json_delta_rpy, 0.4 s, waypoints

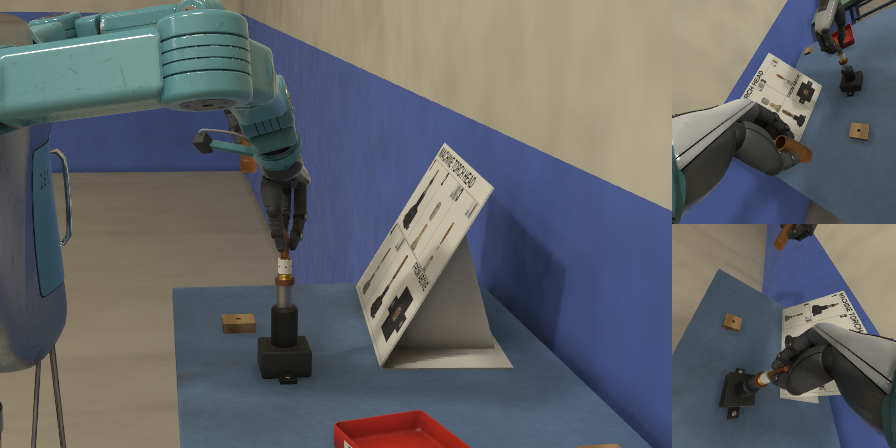R 451 -3 189, 0 -1 -100, 48 88 -1, 3, tips 16 37 123, 24 54 125, 6 55 125. L 425 335 280, 1 0 -100, -79 61 0, 18, tips 16 -30 124, 25 -64 125, 7 -63 124. Base. Camera 302 -1497 545, 14 97 -22, 99 -14 2

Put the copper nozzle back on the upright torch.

{"right": {"position": {"x": 1.1, "y": 0.0, "z": -0.2}, "rotation": {"roll": 0.6, "pitch": 0.0, "yaw": -40.7}, "grip": 0.00, "thumb": {"thumb_x": 1.3, "thumb_y": 10.5, "thumb_z": -3.4}, "index": {"index_x": -1.1, "index_y": -5.7, "index_z": -2.3}, "middle": {"middle_x": -0.4, "middle_y": -5.5, "middle_z": -2.6}}, "left": {"position": {"x": 0.3, "y": -0.2, "z": -0.4}, "grip": 0.03, "thumb": {"thumb_x": 3.7, "thumb_y": -28.6, "thumb_z": -11.8}, "index": {"index_x": -3.0, "index_y": 13.9, "index_z": -4.4}, "middle": {"middle_x": -0.9, "middle_y": 13.2, "middle_z": -6.2}}, "base": {"forward": 0.0, "left": -0.1, "turn_left": 0.0}}
